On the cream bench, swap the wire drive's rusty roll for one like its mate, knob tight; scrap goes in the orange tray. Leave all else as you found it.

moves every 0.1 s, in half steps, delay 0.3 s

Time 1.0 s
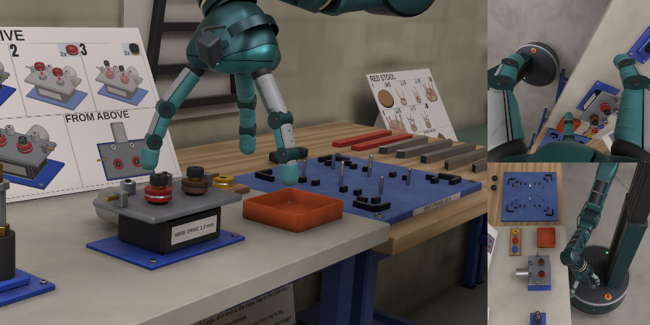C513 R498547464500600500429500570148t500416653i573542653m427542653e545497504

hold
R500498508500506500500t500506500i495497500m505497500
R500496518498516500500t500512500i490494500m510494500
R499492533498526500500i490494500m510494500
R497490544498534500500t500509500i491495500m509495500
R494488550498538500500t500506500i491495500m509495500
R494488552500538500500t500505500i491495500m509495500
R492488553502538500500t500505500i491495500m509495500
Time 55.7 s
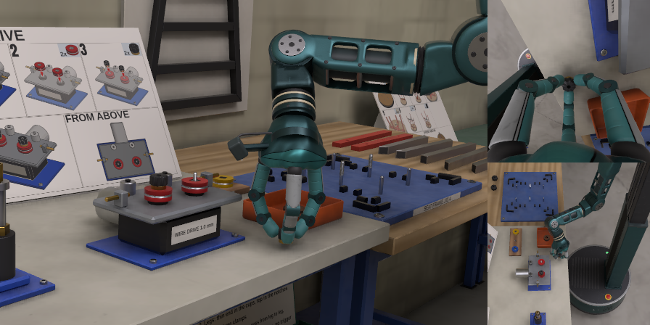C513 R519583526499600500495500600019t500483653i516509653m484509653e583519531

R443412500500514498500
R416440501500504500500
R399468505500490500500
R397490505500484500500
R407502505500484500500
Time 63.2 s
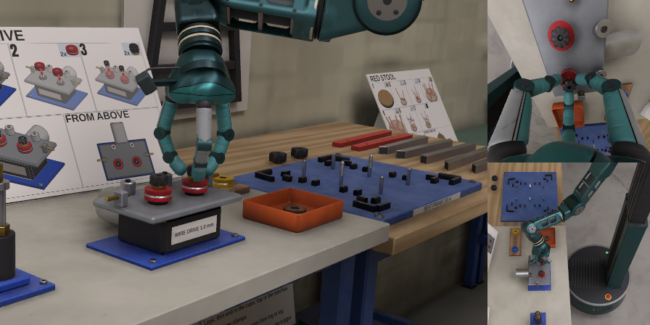C513 R487564528500600500472500596024t500479652i518510652m483510652e549505536

R500500500500508498500t500507496i491495495m510494494
R500500500500520500500t500515492i481489488m520489488
R500500500500556500500t500516492i481489488m521488488
R500498502500594500500t500514493i482490489m519489489
R500498502500614500500
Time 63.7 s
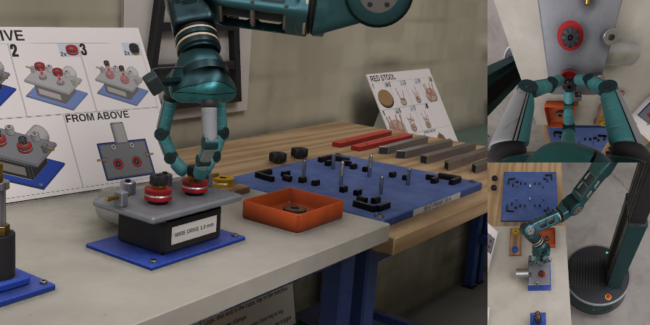C513 R487564528500600500465500594019t500483652i515509652m484509652e545502536

R502498502500618502500t500516492i480489488m521488487
R502498502500618502500t500518491i478487486m524486485
R502498502500618500500t500520489i476486483m526485483
R502498500500618500500
R504498499502612502500t500515492i481489488m520489488
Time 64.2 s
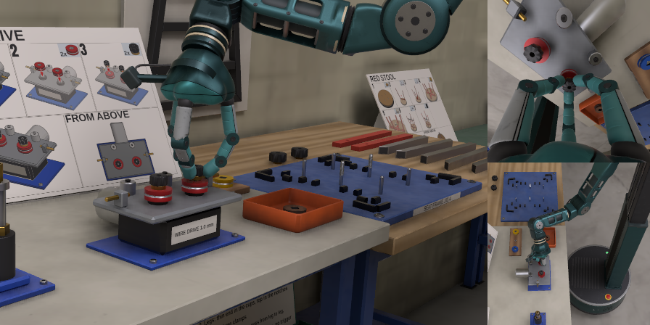C513 R486564528500600500548500588017t500484652i515509652m485509652e558511534

R504498499502578502500t500505498i493496497m507496497
R504498499500540502500t500499500i501500500m499500500
R504498499500508500500t500499500m499501500
R504500499502484500500t500498500i501501500m499501500
R502500502502444500500t500498499i501501499m498501499
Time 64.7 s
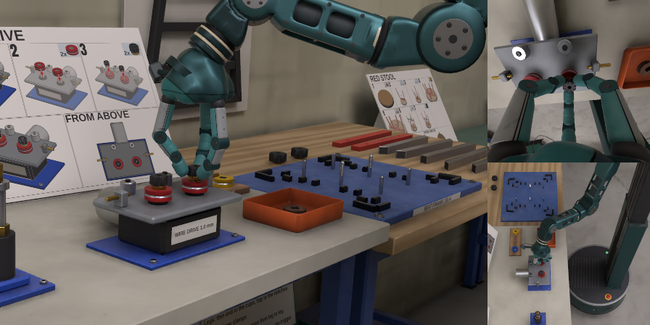C513 R486564528500600499598500521018t500484652i515509652m485509652e569515530

R502500502502406500500t500495500i504502500m496503500
R500500502500386500500t500494500i505503500
R498500500500382500500t500496500i504502500
R498500500500382500500i502501500m498501500
R498500500500382498500t500503500i498499500m502499500
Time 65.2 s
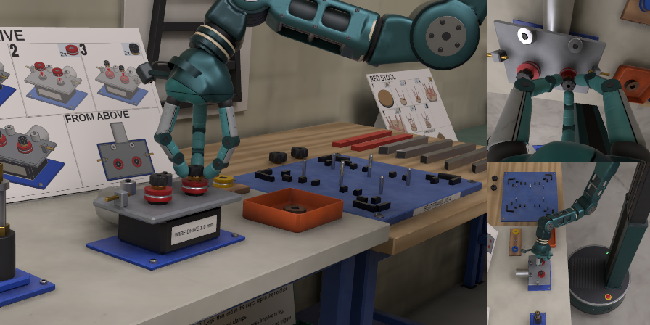C513 R487564528500600501580500560026t500478652i519511652m481511652e567515531

R498500502500382498500t500504500i497498500m504498500
R498498500498390498500t500504500
R500498500498428498500t500504500i496498500m504498500
Rt500504500i497498500m504498500
Rt500504500i497498500m500500501
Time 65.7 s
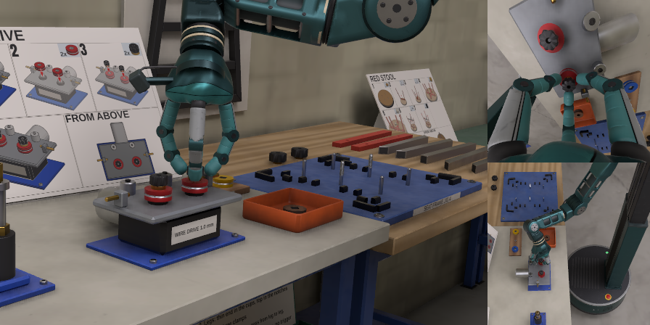C513 R487564528500600501489499599027t500478652i519511652m482511652e552507535

Rt500502500i496498500m499501500
R500500500500508500500t500503499i496498499m505497498
R498500500500546500500t500511495i487492493m515491492
R500500502502588500500t500512494i485491491m517490491
R500500500500614502500t500514493i484491490m518490490
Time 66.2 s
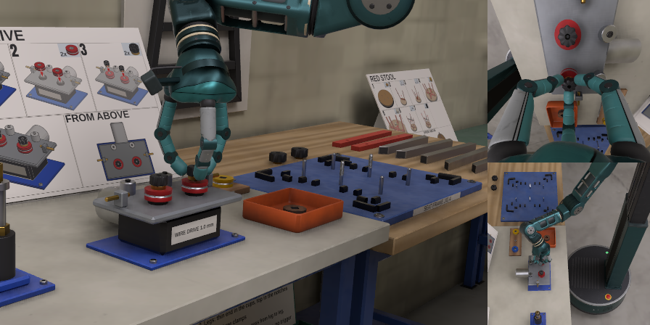C513 R487564528500600500468500595021t500482653i516510653m483510653e546503536

R500500500500618502500t500516492i482489488m519489488
R500500502500618502500t500517491i479488486m522487486
R500500502500618500500t500519489i477486484m524486484
R502500502500618500500t500520489i476486483m525486483
R502498500500610502500t500515492i481489488m519489488
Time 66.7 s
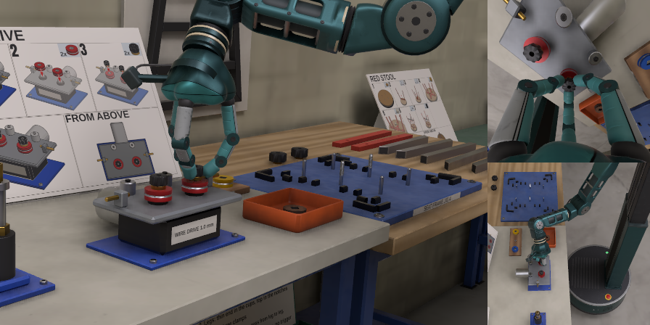C513 R487564528500600500547500588017t500483652i515509652m486508652e558511534

R502498500502578502500t500505498i493496497m507496497
R502498500502542502500t500499500i501500500m499500500
R502500502502510502500t500498500m499501500
R502500500500484500500t500498500i501501500m499501500
R502500502500442498500t500498500i501501500m498501500
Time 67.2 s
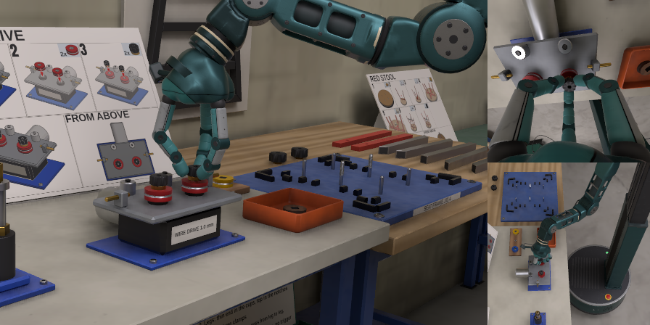C513 R486564528500600500598500521018t500483652i516509652m485508652e569516530

R500500502502406498500t500495500i504502500m495503500
R500500502500386500500i505503500
R498500500498382500500i503502500
R498500500498382500500m498501500
R498500500500382500500t500502500i498499500m502499500
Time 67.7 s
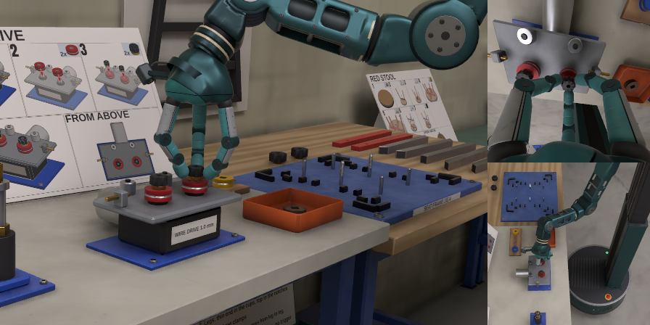C513 R487564528500600501580499560027t500478652i519511652m482511652e567515531

R498500500500382500500t500504500i496498500m504498500
R500498500500388498500
R500498500498422498500t500504500i496498500m504498500
R500498500498458498500t500504500i496498500m504498500
R500500500t500504500i496498500m504498500
